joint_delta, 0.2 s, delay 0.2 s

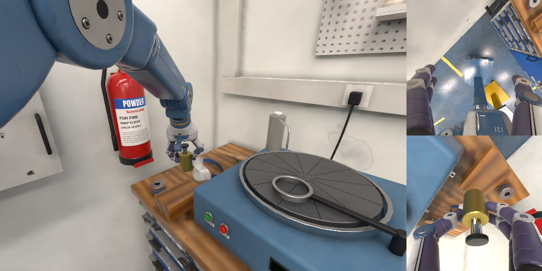R joints 130 17 66 -9 -41 -100, 730 -373 1078, 37 -1 -93, 0 100 -1, 35, tips 0 -26 144, 12 26 146, -12 26 146. L joints 163 -15 70 14 -91 95, 533 109 1339, 0 0 -100, 1 -100 0, 126, tips 0 75 145, 12 -74 147, -12 -74 147. Torso joints 789. Camera 170 -451 1367, 93 3 -35, 3 -100 -1

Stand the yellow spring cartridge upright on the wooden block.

R406455468554557499485t500525490i500479493m500479493 L503500503501500499500
